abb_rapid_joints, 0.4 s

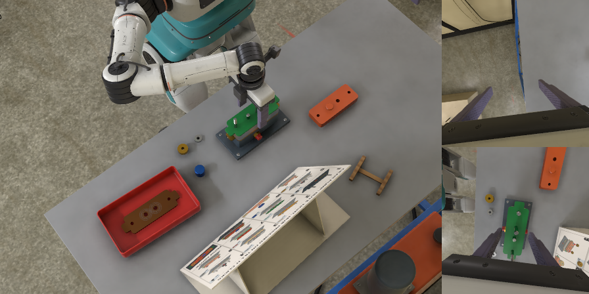R joints 115 41 -100 103 -70 92 -26, 436 -178 1018, 0 0 -100, 100 -5 0, 74. L joints -35 134 26 72 129 -86 4, 494 453 1059, 0 0 -100, 0 -100 0, 128. Torso joints 331. Base. Camera 1082 -727 2562, -36 24 -90, 65 76 -6
T_ROB_R: MoveAbsJ [115.3,41.2,-100.1,103.5,-70.2,92.2,-26.0], vmax, fine, tool0;
T_ROB_R: g_MoveTo 73.9;
T_ROB_L: MoveAbsJ [-35.1,134.2,25.7,72.0,128.7,-85.6,3.9], vmax, fine, tool0;
T_ROB_L: g_MoveTo 128.0;
Set_torso [331.5];
Set_base [0.0,0.0,0.0];

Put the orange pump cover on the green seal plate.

T_ROB_R: MoveAbsJ [119.0,36.4,-96.5,96.4,-65.7,98.2,-26.6], vmax, fine, tool0;
T_ROB_L: MoveAbsJ [-35.3,134.2,25.8,71.8,128.8,-85.7,3.7], vmax, fine, tool0;
